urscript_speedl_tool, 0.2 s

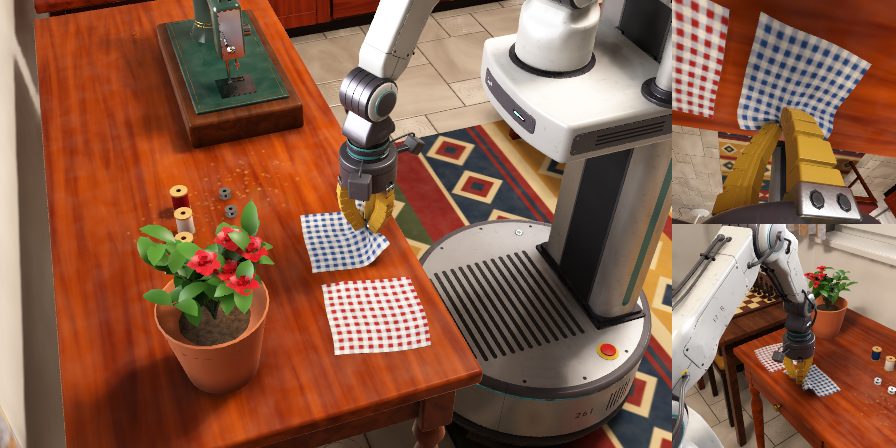R 35 838 931, 0 100 0, -72 0 70, 7. Camera 1631, -1 67 74, 100 2 0

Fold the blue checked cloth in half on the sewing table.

speedl(in_tool([0.053, 0.041, -0.046, 0.00, 0.00, 0.19]), a=5)
rq_move(240)
